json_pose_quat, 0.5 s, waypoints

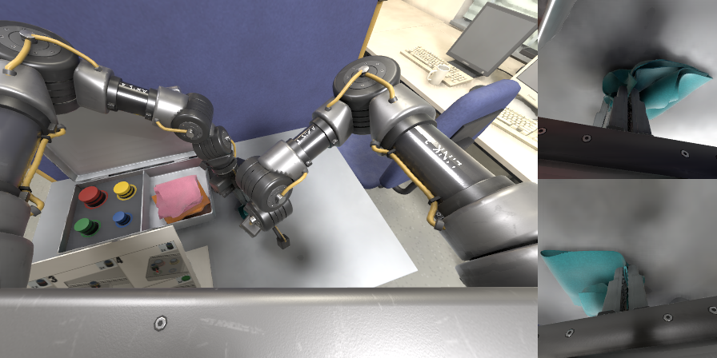R 364 41 22, 28 21 -94, -77 63 -10, 5. L 418 75 46, -25 -29 -92, 76 -65 0, 2. Base. Head 0 56. Camera 121 0 602, 56 0 -83, 0 -100 0
{"right": {"position": [0.364, 0.041, 0.022], "rotation": [0.176, -0.429, 0.885, 0.031], "gripper": 0.005}, "left": {"position": [0.418, 0.075, 0.046], "rotation": [0.083, 0.890, 0.411, -0.178], "gripper": 0.002}, "base": [0.000, 0.000, 0.000], "head": [-0.002, 0.981]}

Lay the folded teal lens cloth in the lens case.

{"right": {"position": [0.365, 0.034, 0.040], "rotation": [0.175, -0.429, 0.886, 0.032], "gripper": 0.007}, "left": {"position": [0.418, 0.076, 0.046], "gripper": 0.000}}
